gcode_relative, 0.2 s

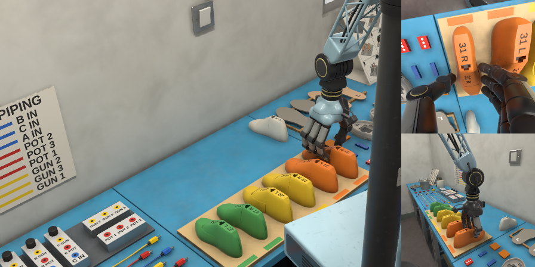R 621 -220 76, 0 3 -100, -4 100 3, 54, tips 0 -39 176, 30 30 178, 0 39 178, -30 44 178. Camera -557 699 1067, 78 -33 -53, -44 -89 -9

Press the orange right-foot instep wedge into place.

G91 G1 X-0.9 Y2.1 Z-0.1 A0.0 B0.0 C0.0 S54.1
